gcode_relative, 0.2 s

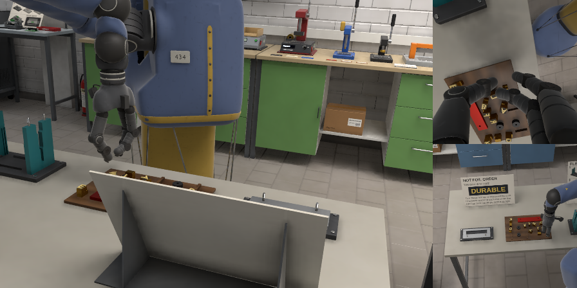R 554 -292 953, 1 0 -100, -60 80 0, 12, tips 0 -26 177, 15 23 180, -15 -7 164. Base. Camera 1599 -323 1358, -90 26 -35, 26 97 4

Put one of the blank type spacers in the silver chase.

G91 G1 X-2.3 Y0.9 Z-0.1 A0.1 B0.3 C16.7 S13.2
M100 (index) 0.0 1.1 -1.1
